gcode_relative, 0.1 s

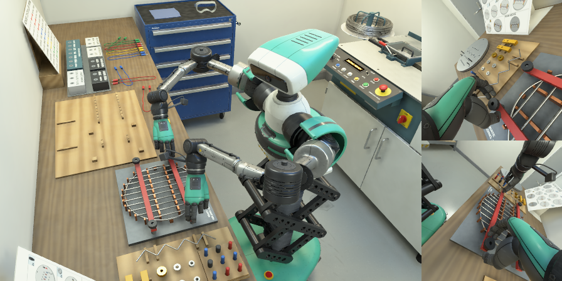R 467 -146 65, 1 -1 -100, 8 100 -1, 36, tips 15 21 124, 23 73 125, 7 72 125, -10 40 66, -21 39 59. L 477 175 66, 1 -1 -100, -32 -95 0, 35, tips 15 -22 124, 24 -72 125, 7 -72 125, -10 -40 66, -21 -39 59. Base. Camera 689 890 965, -28 -73 -63, -94 35 1

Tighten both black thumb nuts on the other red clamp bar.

T1 G91 G1 X0.0 Y0.0 Z0.0 A0.0 B0.0 C7.2 S17.8
T1 M100 (index) 0.0 1.2 0.0
T1 M100 (middle) 0.0 1.4 0.0
T2 G91 G1 X-0.1 Y0.1 Z0.6 A0.2 B0.0 C7.0 S17.7
T2 M100 (index) 0.0 -1.7 0.0
T2 M100 (middle) 0.0 -1.5 0.0
